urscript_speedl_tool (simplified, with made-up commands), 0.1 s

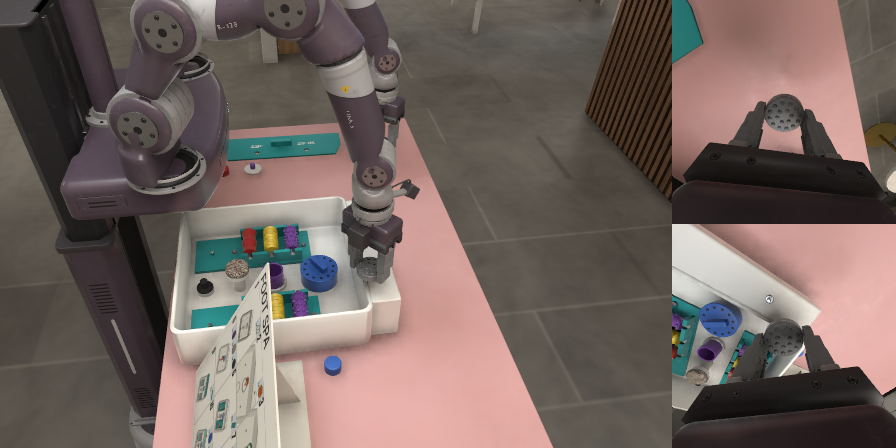R 62 703 690, 0 100 -1, 77 -1 -64, 51. L 112 732 1150, 1 100 0, 87 -1 -49, 50. Base. Camera 1637, 0 66 75, 100 0 0

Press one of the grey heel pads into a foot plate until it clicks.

right: speedl(in_tool([0.046, -0.179, -0.008, 0.00, -0.02, -0.09]), a=5)
right: rq_move(145)
left: speedl(in_tool([-0.161, -0.120, -0.029, -0.03, 0.03, 0.59]), a=5)
left: rq_move(145)
set_base([0.000, 0.000, 0.00])
